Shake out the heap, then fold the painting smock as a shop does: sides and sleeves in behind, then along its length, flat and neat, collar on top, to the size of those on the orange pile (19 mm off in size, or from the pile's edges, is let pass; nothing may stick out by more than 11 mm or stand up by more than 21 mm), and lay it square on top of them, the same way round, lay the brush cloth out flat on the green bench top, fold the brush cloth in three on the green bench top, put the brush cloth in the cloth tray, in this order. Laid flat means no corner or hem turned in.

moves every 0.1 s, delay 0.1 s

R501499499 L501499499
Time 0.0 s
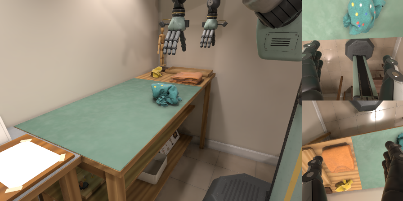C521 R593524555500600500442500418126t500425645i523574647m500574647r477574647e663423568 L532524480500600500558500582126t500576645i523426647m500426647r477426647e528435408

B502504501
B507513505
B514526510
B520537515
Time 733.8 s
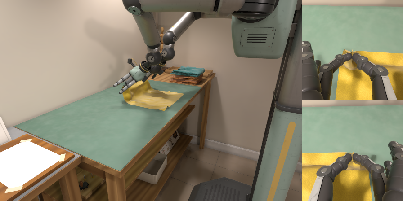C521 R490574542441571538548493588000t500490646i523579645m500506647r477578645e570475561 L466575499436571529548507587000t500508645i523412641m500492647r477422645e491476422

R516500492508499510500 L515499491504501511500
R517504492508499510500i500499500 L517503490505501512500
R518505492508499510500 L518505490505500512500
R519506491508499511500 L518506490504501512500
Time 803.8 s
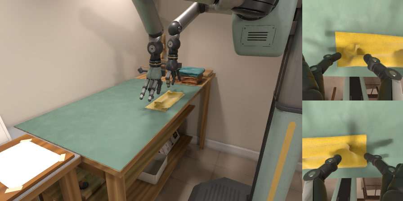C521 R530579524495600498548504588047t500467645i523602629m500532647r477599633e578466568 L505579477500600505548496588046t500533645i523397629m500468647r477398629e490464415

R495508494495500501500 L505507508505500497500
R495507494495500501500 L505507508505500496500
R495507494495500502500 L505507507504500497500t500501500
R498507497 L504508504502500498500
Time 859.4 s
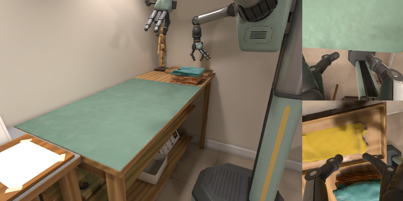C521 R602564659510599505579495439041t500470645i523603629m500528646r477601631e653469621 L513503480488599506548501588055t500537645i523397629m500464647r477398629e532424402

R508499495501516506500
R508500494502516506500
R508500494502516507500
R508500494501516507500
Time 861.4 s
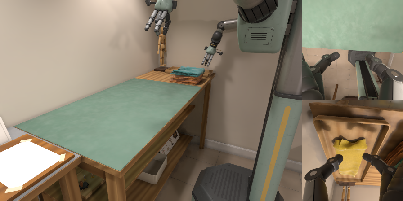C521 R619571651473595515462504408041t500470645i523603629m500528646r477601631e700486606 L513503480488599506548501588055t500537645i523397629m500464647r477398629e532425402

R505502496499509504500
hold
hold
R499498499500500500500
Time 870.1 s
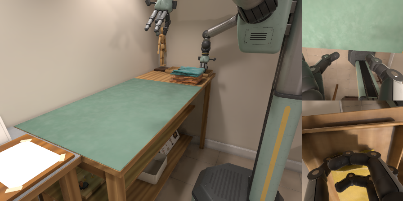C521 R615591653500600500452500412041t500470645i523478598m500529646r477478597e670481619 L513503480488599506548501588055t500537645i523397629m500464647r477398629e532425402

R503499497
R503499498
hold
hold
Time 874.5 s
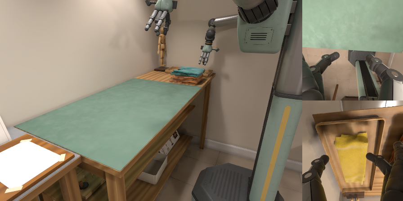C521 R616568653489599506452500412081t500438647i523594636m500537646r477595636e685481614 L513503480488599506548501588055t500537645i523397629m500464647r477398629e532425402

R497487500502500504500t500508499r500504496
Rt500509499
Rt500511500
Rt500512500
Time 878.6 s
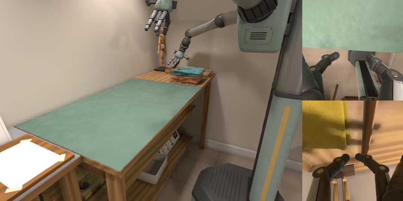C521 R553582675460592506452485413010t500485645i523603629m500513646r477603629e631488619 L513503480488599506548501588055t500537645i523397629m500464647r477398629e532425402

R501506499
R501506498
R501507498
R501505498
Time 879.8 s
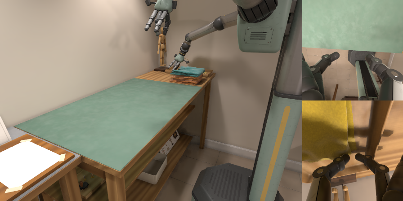C521 R553590675460592506452485414010t500485645i523603629m500513646r477603629e629492618 L513503480488599506548501588055t500537645i523397629m500464647r477398629e532425402

R500500498
R501501499
hold
R500502498
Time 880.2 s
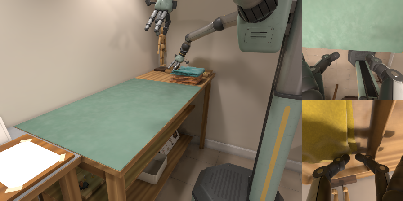C521 R553590675460591506452485414010t500486644i523603629m500513646r477603629e628493618 L513503480488599506548501588055t500537645i523397629m500464647r477398629e532425402

hold
hold
Rt500499501
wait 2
R501498498
R501495498
R501493498t500498501
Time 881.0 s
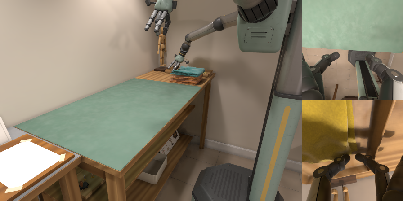C521 R553590674460592506452485413010t500486645i523603629m500513646r477603629e628493618 L513503480488599506548501588055t500537645i523397629m500464647r477398629e532425402

R501491499t500499500
R501491499
R501490499t500501500
R502487499t500501500
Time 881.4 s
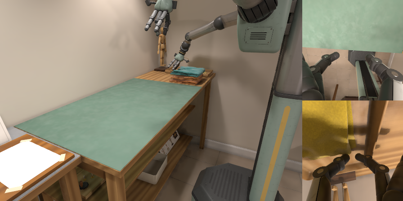C521 R553587675460592506452485413011t500485645i523603629m500513646r477603629e629491618 L513503480488599506548501588055t500537645i523397629m500464647r477398629e532425402

R502483499
R502482499
R502483500
R501482500e498489501
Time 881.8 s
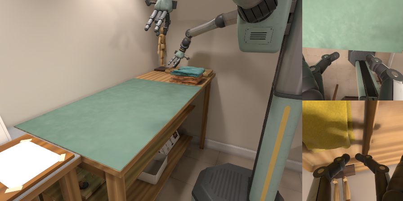C521 R554581675460591506452485413010t500485645i523603629m500513646r477603629e632487619 L513503480488599506548501588055t500537645i523397629m500464647r477398629e532425402

R501485500
hold
R501498498
hold
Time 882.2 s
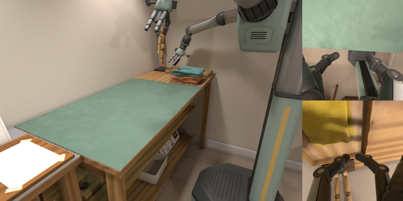C521 R554576675460592506452485413010t500486645i523603629m500513646r477603629e633484620 L513503480488599506548501588055t500537645i523397629m500464647r477398629e532425402

hold
R506485501501500498500t500497500m500503500
R512473502502500496500t500494500m500506500
R514468503502500496500t500491500m500509500
R514469504502500496500t500489500m500511500
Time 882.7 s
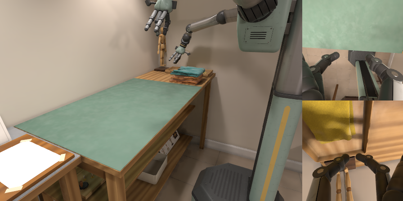C521 R556571676463593507452487413014t500484645i523603629m500515646r477603629e635480620 L513503480488599506548501588055t500537645i523397629m500464647r477398629e532425402

R513468504501499495500t500488500m500512500
R515469502502499495500t500487500m500512500
R520474490503500497500t500487500m500512500
R527480478505501499500t500487500m500512500
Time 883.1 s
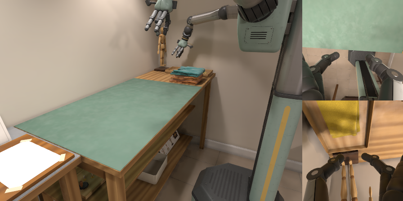C521 R563557678469594509452493413039t500471645i523603629m500528647r477603629e638473620 L513503480488599506548501588055t500537645i523397629m500464647r477398629e532425402

R530480473505500501500t500487500m500512500
R530479472505500501500t500487500m500512500
R528479472505500500500t500487500m500512500
R527481472505500500500t500487500m500512500
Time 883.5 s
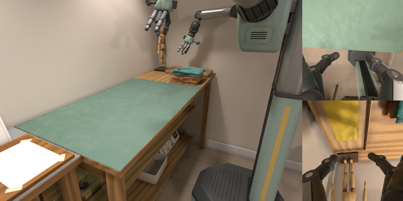C521 R575549668469593517451500413067t500457645i523603629m500542647r477603629e661472620 L513503480488599506548501588055t500537645i523397629m500464647r477398629e532425402

R530484471504500501500t500487500m500512500
R535487469504499502500t500487500m500512500
R537488469504499503500t500487499m500512499
R536488470504500503500t500488500m500512500e540522482
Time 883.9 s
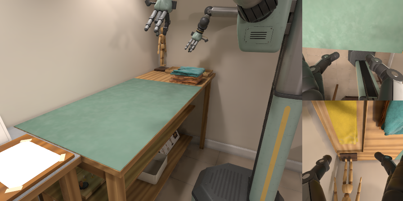C521 R588542656467591524452506413096t500443646i523603629m500556647r477603629e682476616 L512503480488599506548501588055t500537645i523397629m500464647r477398629e532425402

R535487470503500502500t500488500m500512500
R535487470503499502500t500488499m500510500
R535487470504499503500t500492499m500506500e537514473
R533489472503500503500e534508472
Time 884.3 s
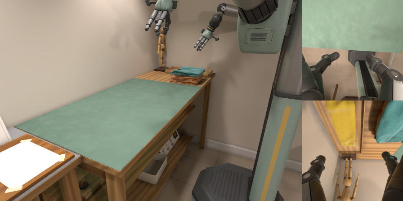C521 R602537645463588529452508413122t500431646i523603629m500570647r477603629e700486606 L513503480488599506548501588055t500537645i523397629m500464647r477398629e532426402

R521493482502500501500t500498500
hold
hold
R499499500
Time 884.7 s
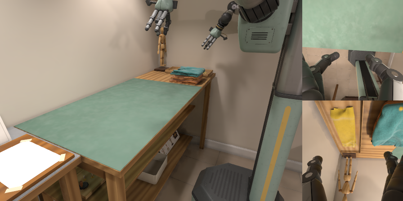C521 R614533635460586533452511413126t500424645i523603629m500574647r477603629e709489598 L513503480488599506548501588055t500537645i523397629m500464647r477398629e532425402

hold
hold
hold
hold
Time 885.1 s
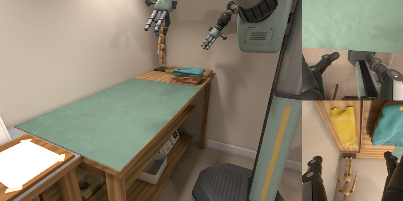C521 R613533636461586533452511413126t500424645i523603629m500574647r477603629e709488598 L513503480488599506548501588055t500537645i523397629m500464647r477398629e532425402

hold
hold
hold
hold
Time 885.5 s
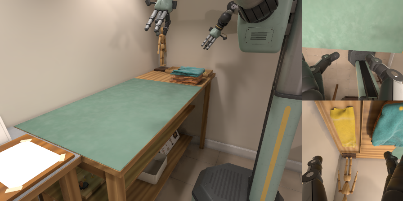C521 R613533636461586533452511413126t500424645i523603629m500574647r477603629e709488598 L513503480488599506548501588055t500537645i523397629m500464647r477398629e532425402

hold
hold
hold
hold
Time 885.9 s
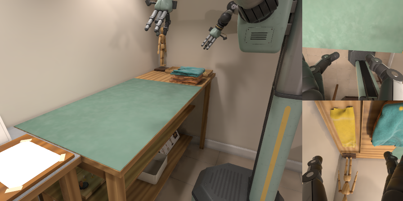C521 R613533636461586533452511413126t500424645i523603629m500574647r477603629e709488598 L513503480488599506548501588055t500537645i523397629m500464647r477398629e532425402

hold
hold
hold
hold
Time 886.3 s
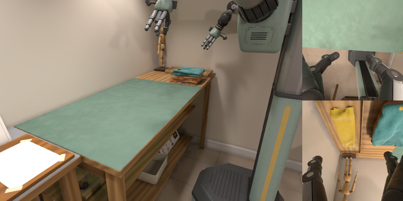C521 R613533636461586533452511413126t500424645i523603629m500574647r477603629e709488598 L513503480488599506548501588055t500537645i523397629m500464647r477398629e532425402

done
